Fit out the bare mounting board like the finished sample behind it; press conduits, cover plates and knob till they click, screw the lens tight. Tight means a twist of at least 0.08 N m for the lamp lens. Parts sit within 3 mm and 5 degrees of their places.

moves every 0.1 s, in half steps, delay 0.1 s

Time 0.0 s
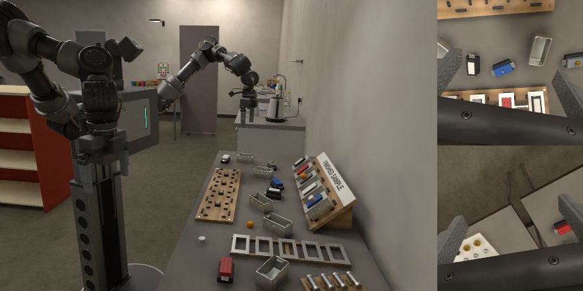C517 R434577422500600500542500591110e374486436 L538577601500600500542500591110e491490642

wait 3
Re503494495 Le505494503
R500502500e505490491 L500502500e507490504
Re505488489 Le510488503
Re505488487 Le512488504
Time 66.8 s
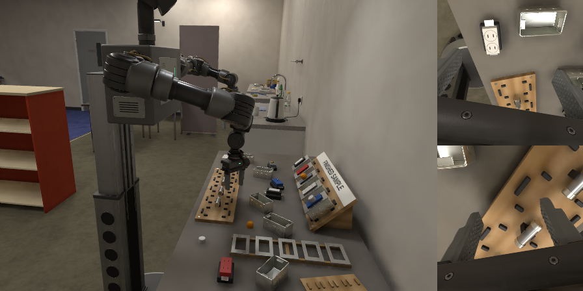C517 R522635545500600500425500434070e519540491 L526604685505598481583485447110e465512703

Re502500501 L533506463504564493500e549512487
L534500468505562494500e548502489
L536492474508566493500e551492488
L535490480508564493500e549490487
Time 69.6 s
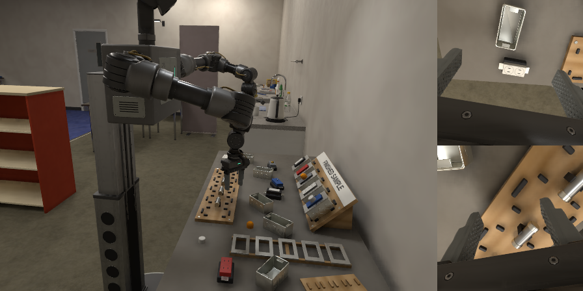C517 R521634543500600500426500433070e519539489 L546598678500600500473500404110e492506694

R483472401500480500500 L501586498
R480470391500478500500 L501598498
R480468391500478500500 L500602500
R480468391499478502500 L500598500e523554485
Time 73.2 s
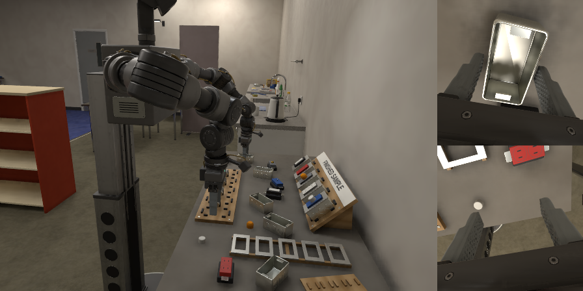C517 R503605444500600500487500401070e473511398 L546645678500600500473500404055e505529684

hold
L500500500
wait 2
L496478495
L492456485501498498500
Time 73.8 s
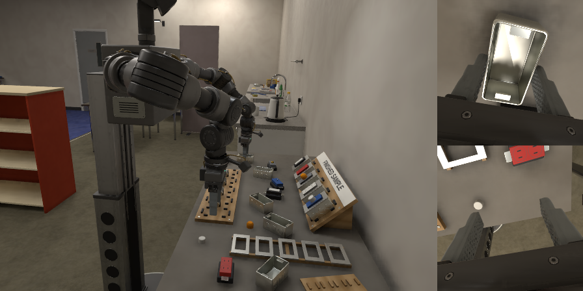C517 R502605444500600500487500401070e473511398 L546645678500600500473500404053e505529684

L480448456501496498500
L462452424503494499500
L453460408504494497500
L450468400504494497500e502484501
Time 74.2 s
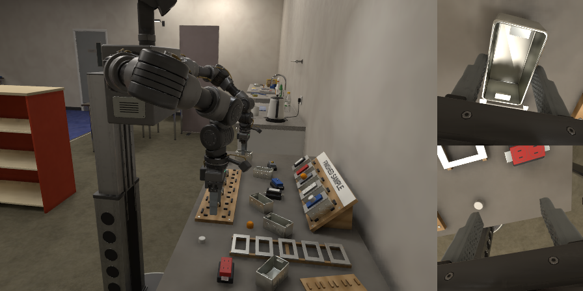C517 R503605444500600500487500401070e473511398 L542636670501600501475502403053e501524688

L450474400504492497500
L452478401503492499500
L451480403503492499500
L453480404504494497500
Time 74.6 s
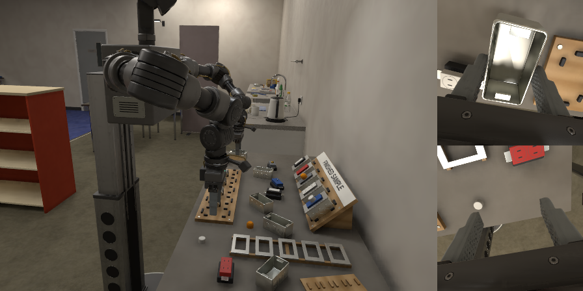C517 R502605444500600500487500401070e473510398 L532630650503600505481505402053e503522687

L453482404504494497500
L455486409503494499500e564512441
L460498425503494499500e560516441
L470508444e547518448
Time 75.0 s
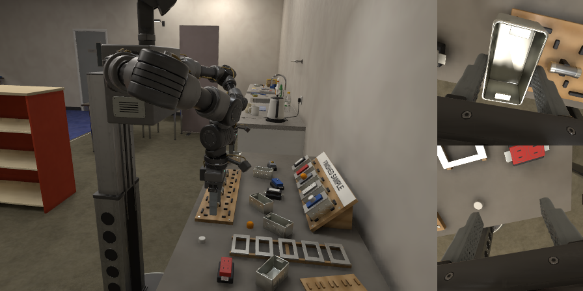C517 R502605444500600500487500401070e473510398 L522627631505600507485508401053e513525678

L482518468500498500500
L492520489
L497514501
hold
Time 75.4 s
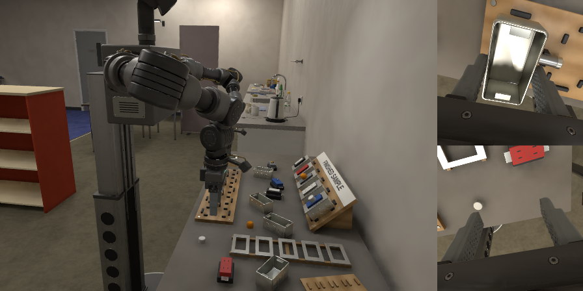C517 R503605444500600500487500401070e473511398 L518630623505600508487509401053e519529670

hold
hold
L500508500501500498500
L500518500
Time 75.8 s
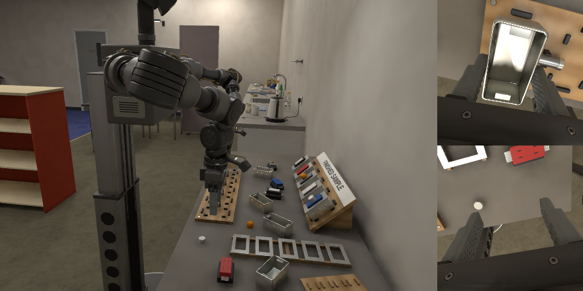C517 R503605444500600500487500401070e473511398 L518631623505600508487508401053e519529670

L500516500
L501506498
L499500493
L497500489499500497500
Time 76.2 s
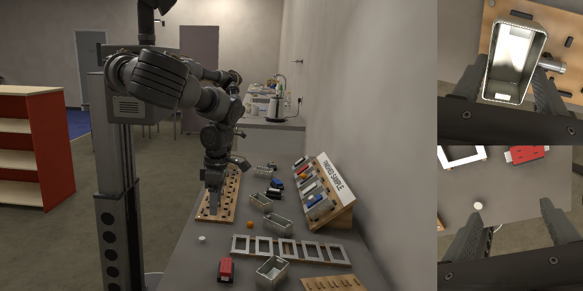C517 R503605444500600500487500401070e473511398 L518633623506600508487509401053e519531670

L497506492496500498500
L497516496492500498500
L499524497488500501500
L499526497488500501500
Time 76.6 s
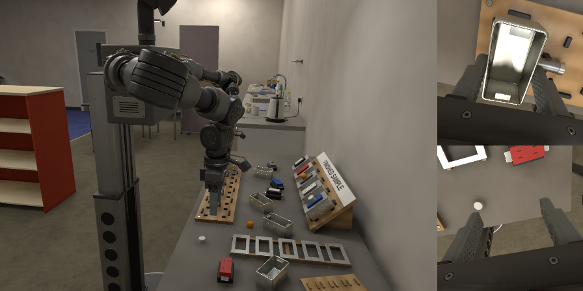C517 R503605444500600500487500401070e473511398 L517635623507600507487508401053e518533670

L499516497
L496506495
L491498495
L487498495
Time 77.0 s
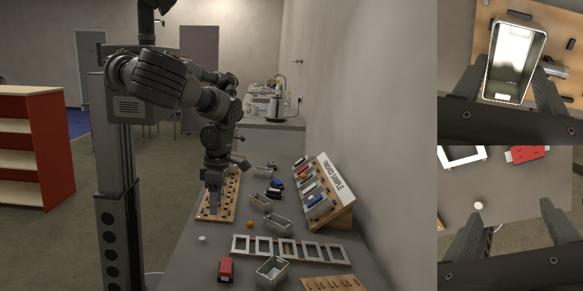C517 R502605444500600500487500401070e473511398 L517639623507600502487503401053e515535674

L490500497
L495502497497500505500
L499504497495500509500
L501506498497500510500
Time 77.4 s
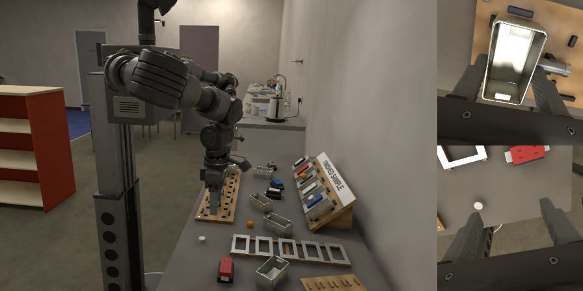C517 R503605444500600500487500401070e473511398 L516639623506600502487503401053e514535674

L503508499498500508500
L504508502497500505500
hold
hold
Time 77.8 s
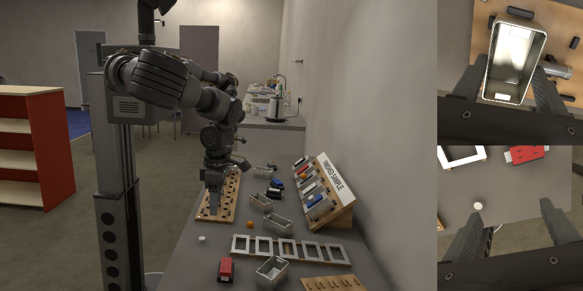C517 R503605444500600500487500401070e473511398 L517641624500600500487500401053e514535674

hold
hold
L500502500500500500517
hold
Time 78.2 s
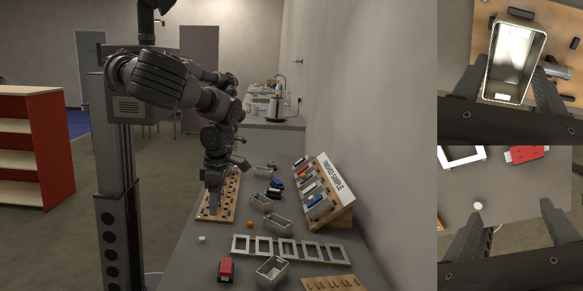C517 R502605444500600500487500401070e473511398 L517641624500600500487500401053e514535674

hold
L500502500
hold
hold
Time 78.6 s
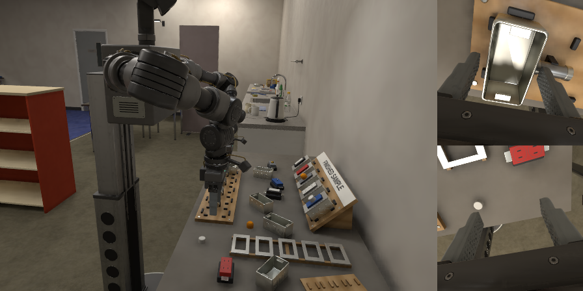C517 R502605444500600500487500401070e473511398 L517641624500600500487500401070e514535674

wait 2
R514508494500492500500 L500474500
R531516489500482500505 L504448500
R548524482500472500500 L518420500e506444510
R559528477501464498500 L532404503e507432508
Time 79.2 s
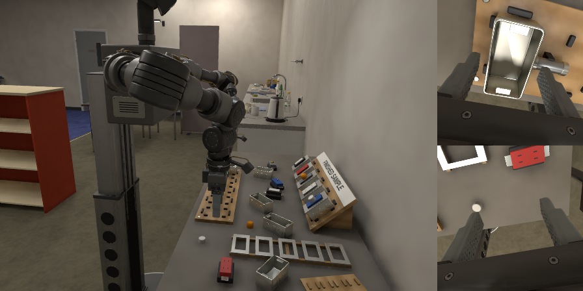C517 R505607443500600500493500400070e474511398 L517636624500600500487500401070e514532675

R566532473500462500497 L541396503e506428505
R567534474500460500500 L541400503
R567534474500460500500 L537416503
R567534474501460498500 L529432504
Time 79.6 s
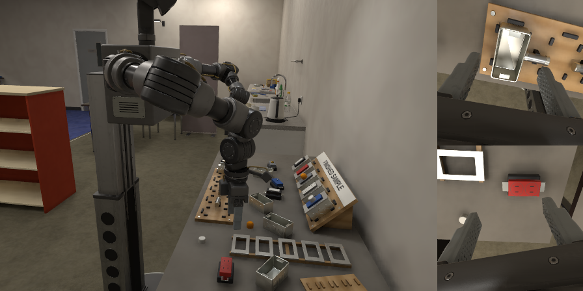C517 R518613437499600500518500402073e480514401 L524616624501600500487500401070e515519677

R566532476501460498500 L521452502
R565536475499460497500e538508531 L512468502
R562540476499460497500e541512534 L506486501
R559544477498460499500
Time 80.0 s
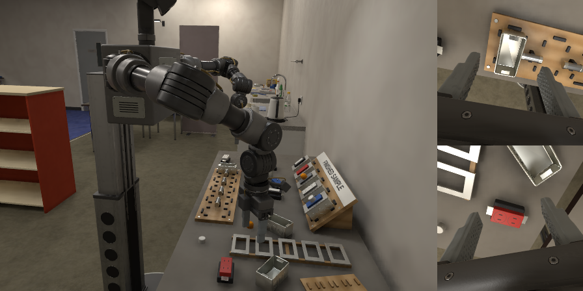C517 R531620432499600501545501411072e487517407 L529606624500600500487500401070e514512678

R551548479500462500500
R545550483501464498500
R531548487499470497500
R517544493498476499500
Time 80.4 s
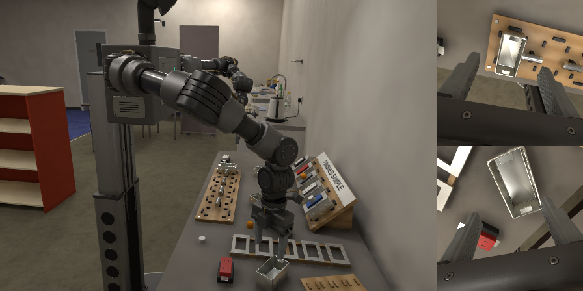C517 R542630428499600501567501426072e495522415 L530605625500600500487500401070e515512678

R508534497500484500500
R503524499500492500500
R500514500
hold
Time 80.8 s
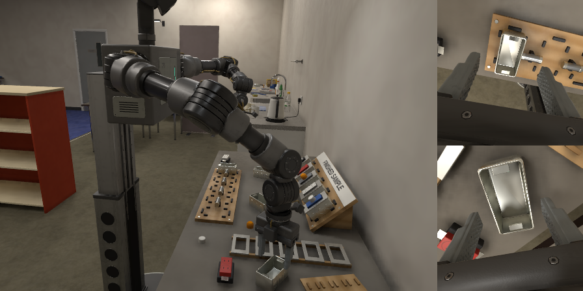C517 R545637427499600500576501435072e499527419 L529605624500600500487500401070e515512678

hold
hold
R501512503
R503524504
R501530503
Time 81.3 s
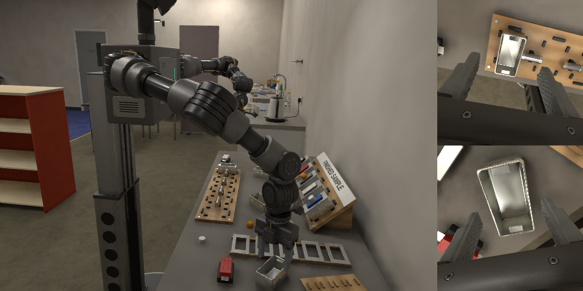C517 R545638427500600500576500435072e499528419 L529605624500600500487500401070e515512678

R500528500
R500518500
R499512502
hold
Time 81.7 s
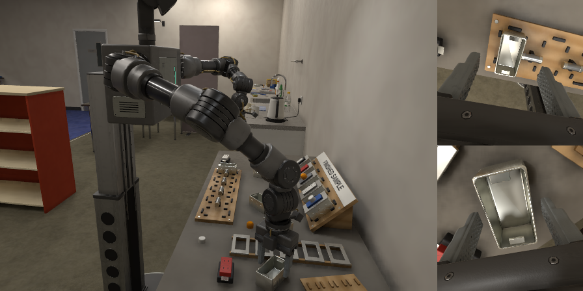C517 R545644427499600500576501435072e500532422 L529605624500600500487500401070e515512678

hold
hold
R500500500501500498470
hold
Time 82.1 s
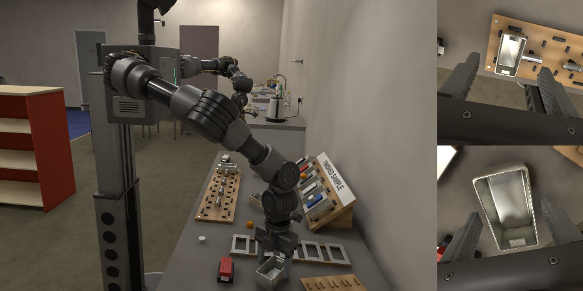C517 R545645427500600500576500435072e500533422 L529605624500600500487500401070e515512678

R499500497500500500500
hold
hold
hold
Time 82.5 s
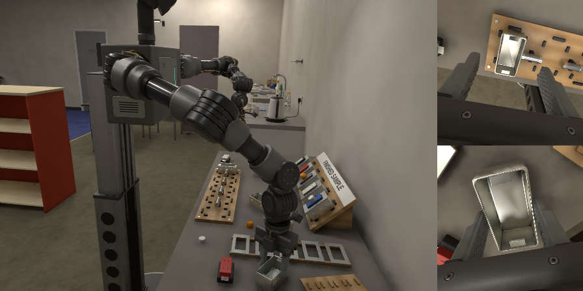C517 R545645427500600500576500435053e500533422 L529605624500600500487500401070e515512678

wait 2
R498476504500504500500
R494454512498508499500
R481444542498516499500
R462450573497526501500
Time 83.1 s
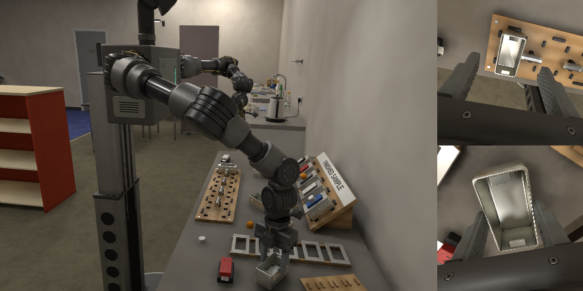C517 R545640428501600500574500433053e498530419 L530605624500600500487500401070e515512678

R452460592498532499500
R450472600498532499500
R450484602498532499500
R451488603498532499500e524506528
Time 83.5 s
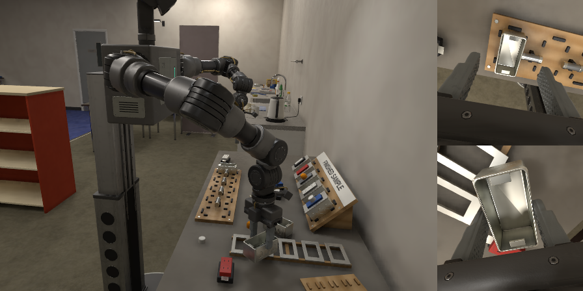C517 R536632445501600498560497420053e497525417 L529605624500600500487500401070e515512678

R450488602498532499500e527508534
R450486602498532499500e533508544
R447486603498532499500
R448486606498532499500
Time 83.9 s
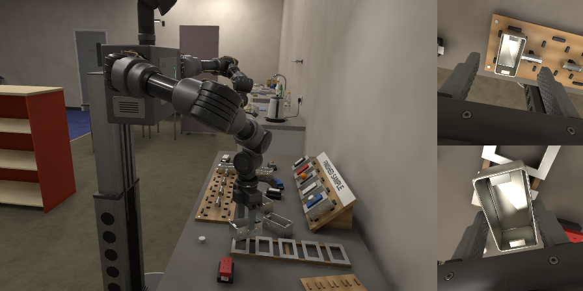C517 R527630465502600496540495409053e502527423 L530605624500600500487500401070e515512678

R446486605496532498500
R450488602497532496500e547510587
R450488602499532497500e550496604
R450488602499532497500e549488615
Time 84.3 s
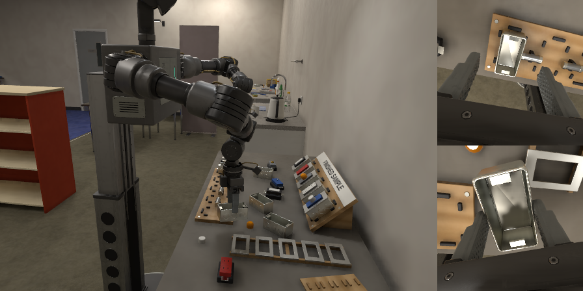C517 R517627487503600494519493402053e511530438 L529605624500600500487500401070e515512678

R449490600499532497500e544482628
R453496591497530496500e533494620
R463506576498526499500e517512599
R470514559498520499500e511510580
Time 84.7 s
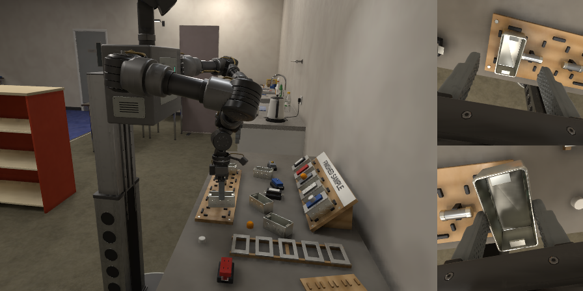C517 R507626507504600492497492400053e520528462 L529605625500600500487500401070e515512678

R484520532500512500500e505504552
R493520510e501500528
R499514497
R501506498501500498500
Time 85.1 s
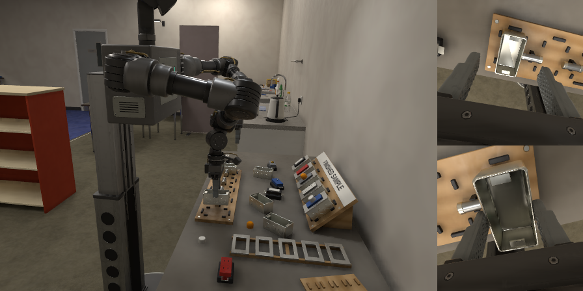C517 R503630515503600491487491401053e522530473 L529605625500600500487500401070e515512678

hold
hold
hold
hold
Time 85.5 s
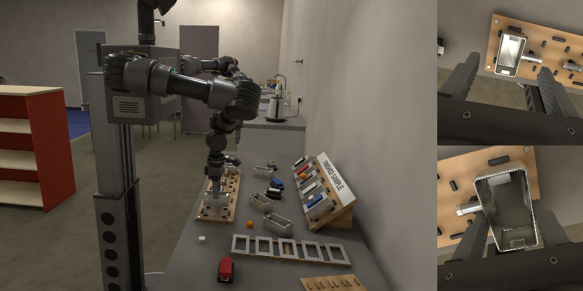C517 R503631515503600491487492401053e522530473 L529605624500600500487500401070e515512678

R500510500
R501518498
R500516500
R499506502
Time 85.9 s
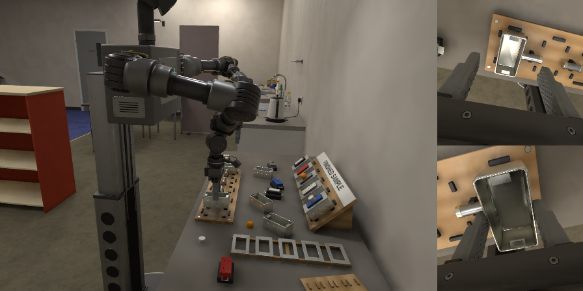C517 R503633515503600491487491401053e521532473 L529605624500600500487500401070e515512678

R501500507499500497500
R500500509
R499506506504500497500
R499516502508500497500
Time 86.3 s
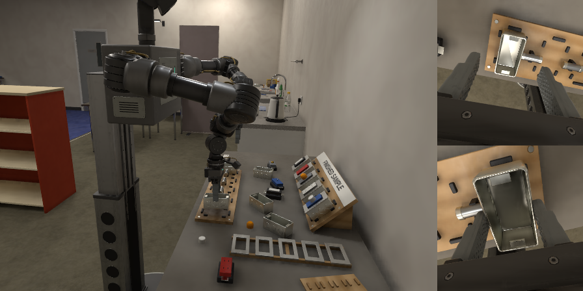C517 R504634516504599490487491401053e521533475 L529605624500600500487500401070e515512678

R500524500511500497500
R499526502510500498500
R498518504
R495508504
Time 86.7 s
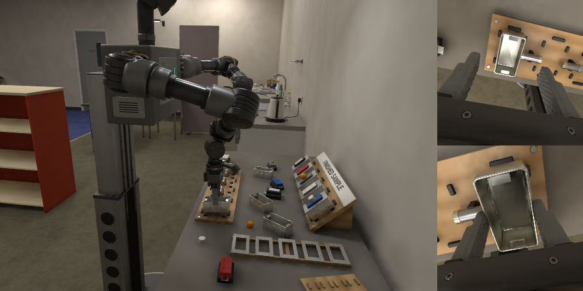C517 R503638515506600496487496401053e520537471 L529605624500600500487500401070e515512678

R491500504
R487498504
R489500503504500502500
R496502503504500505500
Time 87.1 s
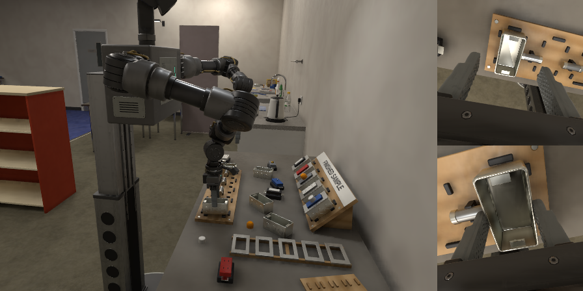C517 R502639515506600496487497401053e519538470 L529605624500600500487500401070e515512678

R497506501505500507500
R500508500507500508500
R501510498505500507500
R501508498
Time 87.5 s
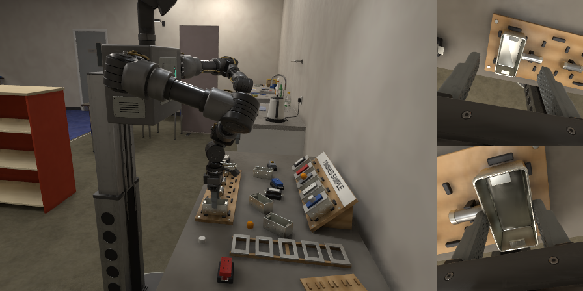C517 R503640515503600499487499401053e519539467 L530605624500600500487500401070e515512678

R501504498
hold
hold
R500498500
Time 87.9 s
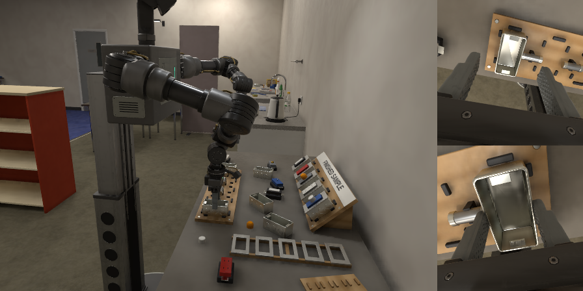C517 R503641515501600500487500401053e518539465 L529605625500600500487500401070e514512678

hold
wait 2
R500500500500500500517
R498500499
R498502499
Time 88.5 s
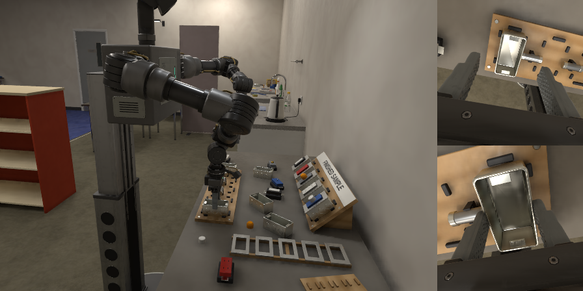C517 R503641515501600500487500401053e518539465 L529605624500600500487500401070e515512678

hold
hold
hold
R502476496500502500500
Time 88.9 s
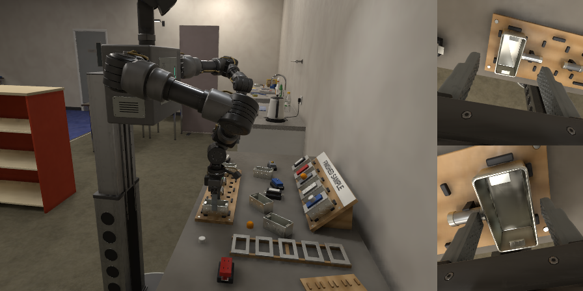C517 R503641515501600500487500401070e518539465 L529605624500600500487500401070e515512678

R512456495500506500500
R544452484500516500500
R575464471499526502505
R599476461500532500500
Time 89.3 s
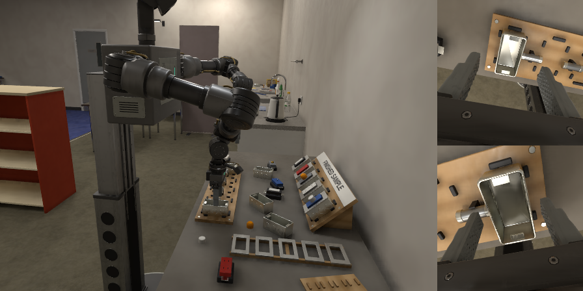C517 R506635513501600500482500402070e519534463 L529605625500600500487500401070e515512678

R605488457500532500500
R604496459500532500497e497478471
R603498461500532500500
R602500463500532500500
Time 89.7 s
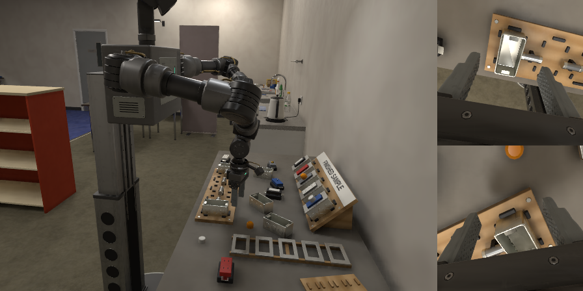C517 R526632505500600500461500408075e519528455 L529605624500600500487500401070e515512678

R601504462500530500500
R601506462500530500500
R597508465501528498500
R581512470501524498500
